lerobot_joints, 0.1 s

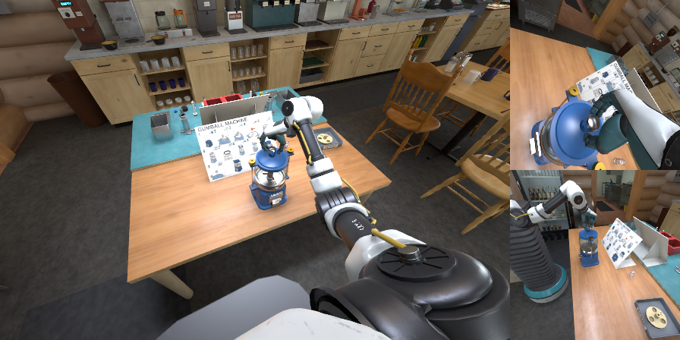R joints 35 27 85 48 -91 -36, 559 -345 318, 0 -2 -100, 77 64 -1, 39, tips 15 20 124, 23 73 125, 6 74 125, -10 41 66, -21 39 59. Torso joints 459. Base. Head -25 48. Camera 63 -39 839, 61 -28 -74, -42 -91 0
{"j1.pos": 35.2, "j2.pos": 27.0, "j3.pos": 84.7, "j4.pos": 48.3, "j5.pos": -91.5, "j6.pos": -36.2, "grip.pos": 40, "thumb_x.pos": 15.0, "thumb_y.pos": 19.8, "thumb_z.pos": 124.2, "index_x.pos": 23.3, "index_y.pos": 73.2, "index_z.pos": 124.7, "middle_x.pos": 6.3, "middle_y.pos": 73.9, "middle_z.pos": 124.9, "ring_x.pos": -9.7, "ring_y.pos": 40.7, "ring_z.pos": 66.4, "little_x.pos": -21.1, "little_y.pos": 39.2, "little_z.pos": 59.5, "t1.pos": 458.9, "forward.pos": 0.0, "left.pos": 0.0, "turn_left.pos": 0.0, "pan.pos": -24.9, "tilt.pos": 48.0}

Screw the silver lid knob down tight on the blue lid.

{"j1.pos": 45.8, "j2.pos": 26.0, "j3.pos": 68.1, "j4.pos": 56.0, "j5.pos": -102.4, "j6.pos": -63.9, "grip.pos": 41, "thumb_x.pos": 15.0, "thumb_y.pos": 19.9, "thumb_z.pos": 124.2, "index_x.pos": 23.3, "index_y.pos": 73.3, "index_z.pos": 124.7, "middle_x.pos": 6.3, "middle_y.pos": 73.8, "middle_z.pos": 125.0, "ring_x.pos": -9.7, "ring_y.pos": 40.7, "ring_z.pos": 66.5, "little_x.pos": -20.7, "little_y.pos": 38.4, "little_z.pos": 59.1, "t1.pos": 458.9, "forward.pos": -0.1, "left.pos": -0.1, "turn_left.pos": 0.0, "pan.pos": -24.8, "tilt.pos": 48.1}
